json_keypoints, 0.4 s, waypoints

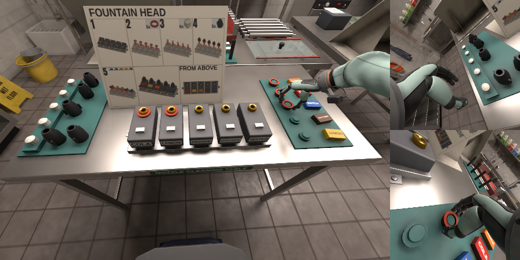R 607 -375 27, 0 0 -100, 81 59 0, 37, tips 13 14 104, 18 63 106, 4 64 105. L 462 482 142, 0 0 -100, -96 -26 0, 42, tips 12 -12 104, 18 -67 105, 4 -67 105. Base. Head -3 37. Camera 226 -5 403, 59 -5 -81, -6 -100 2
{"right": {"points": [606.6, -374.5, 147.0, 583.7, -391.4, 27.0, 630.0, -357.9, 27.1], "thumb": [12.6, 13.9, 104.4], "index": [18.2, 63.5, 105.7], "middle": [3.7, 63.7, 105.1]}, "left": {"points": [462.0, 482.1, 262.4, 432.3, 473.9, 142.3, 492.4, 490.3, 142.4], "thumb": [12.3, -12.2, 104.0], "index": [17.7, -66.9, 105.2], "middle": [3.5, -67.1, 104.8]}, "base": [0.0, 0.0, 0.000], "head": [-0.059, 0.648]}

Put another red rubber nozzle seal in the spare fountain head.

{"right": {"points": [606.3, -374.1, 163.7, 591.2, -385.2, 43.7, 621.9, -363.0, 43.7], "thumb": [14.1, 33.5, 100.4], "index": [17.1, 50.4, 102.7], "middle": [3.7, 57.3, 103.1]}, "left": {"points": [462.1, 482.0, 262.4, 432.3, 473.8, 142.4, 492.4, 490.2, 142.5], "thumb": [12.2, -11.9, 104.0], "index": [17.7, -67.1, 105.2]}}
